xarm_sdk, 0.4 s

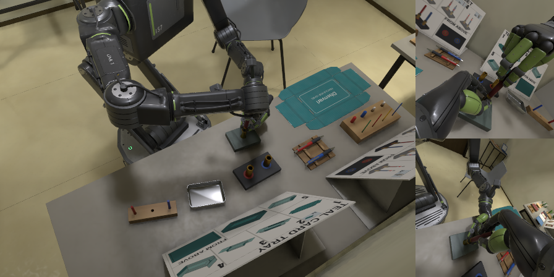R 484 -82 884, 0 0 -100, -29 96 0, 5, tips 15 37 124, 24 55 125, 6 57 125, -10 43 56, -22 42 51. L 483 -75 808, 1 -95 -31, -100 -1 -1, 0, tips 16 -36 124, 16 -57 125, 7 -46 63, -10 -43 56, -22 -42 51. Base. Camera 714 -633 1640, -31 45 -84, 80 60 3
right.set_servo_cartesian([484.2, -82.3, 883.9, -179.9, 0.2, -162.9])
right.set_gripper_position(41)
right.move_thumb(14.6, 36.6, 124.1)
right.move_index(23.5, 55.1, 125.5)
right.move_middle(6.0, 57.2, 124.8)
right.move_ring(-9.8, 42.7, 55.6)
right.move_little(-21.7, 41.6, 50.6)
left.set_servo_cartesian([483.3, -75.2, 808.1, -179.1, -71.7, -90.6])
left.set_gripper_position(0)
left.move_thumb(16.3, -36.3, 123.8)
left.move_index(16.0, -56.7, 124.9)
left.move_middle(6.5, -45.5, 63.2)
left.move_ring(-10.1, -43.4, 55.7)
left.move_little(-21.8, -41.8, 51.0)
base.move(0.0, 0.0, 0.0)

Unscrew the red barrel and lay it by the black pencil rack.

right.set_servo_cartesian([483.9, -81.3, 884.0, -179.9, 0.0, -133.7])
right.set_gripper_position(0)
right.move_thumb(15.7, 47.6, 120.2)
right.move_index(22.2, 49.3, 123.4)
right.move_middle(5.9, 52.2, 122.6)
right.move_ring(-10.1, 42.1, 56.0)
right.move_little(-21.3, 41.6, 50.7)
left.set_servo_cartesian([483.3, -75.8, 807.4, -179.1, -71.7, -90.6])
left.move_thumb(17.0, -47.3, 120.1)
left.move_index(17.2, -47.5, 121.7)
left.move_middle(6.5, -45.5, 63.0)
left.move_ring(-10.2, -43.7, 55.4)
left.move_little(-21.2, -41.1, 51.1)
base.move(-0.1, 0.0, 0.0)
